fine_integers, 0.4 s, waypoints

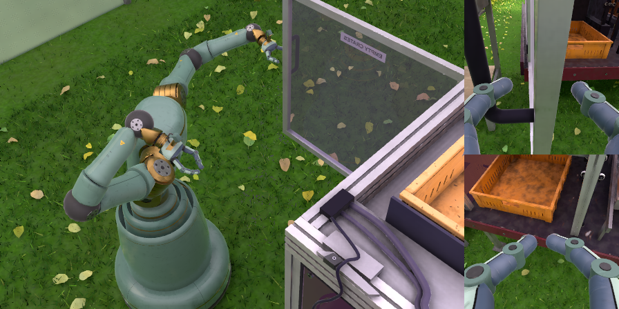R 259 -319 1072, 78 -38 -50, -43 -90 0, 5, tips 0 -8 96, 0 8 97. L 465 359 875, 62 -78 -10, -78 -62 -2, 38, tips 0 25 97, 0 -24 97. Camera 448 -1107 1980, -9 67 -73, 100 5 -7
25856,-31885,107199,24804,-5673,14321,543,0,-840,9643,0,792,9650,46548,35923,87509,17773,-8760,16216,3790,0,2489,9651,0,-2391,9724

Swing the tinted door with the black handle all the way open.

25892,-31915,107171,24791,-5707,14377,560,0,-788,9576,0,819,9660,48884,34411,86471,17142,-7791,17258,3799,0,2407,9644,0,-2399,9719
